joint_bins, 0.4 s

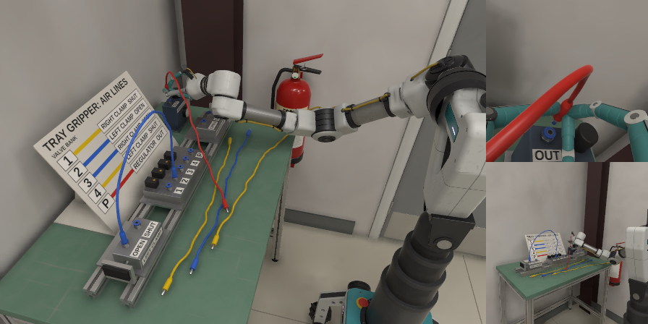R joints 50 17 -34 80 -17 -67 145, 888 -299 159, 86 -37 -35, -40 -92 0, 5, tips 0 -15 198, 5 4 198, -4 4 197. Torso joints 310. Camera 330 738 740, 21 -76 -62, -96 -27 1

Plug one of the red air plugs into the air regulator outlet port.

126 127 129 127 129 129 128 24 128 128 128 128 128 128 128 128 128 128
